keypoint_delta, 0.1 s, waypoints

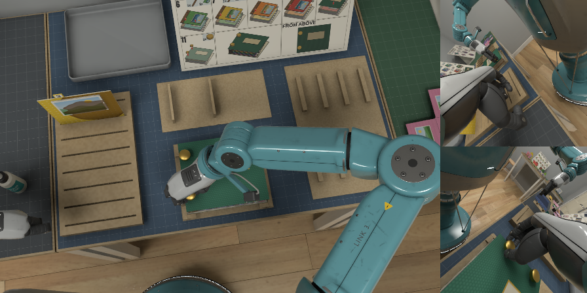R -64 920 180, 0 100 1, -95 0 -31, 14, tips 14 32 124, 24 62 126, 5 61 125. L -386 886 93, 0 100 0, -99 0 -15, 23, tips 16 -20 106, 17 -73 107, 6 -44 74. Base. Camera 979, 0 95 30, 100 0 0

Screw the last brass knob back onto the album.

R499501497489501484514501512t505524491i497485495m500490496 L499500500496500501505499502t500500500i500500501m500500500 B500500500
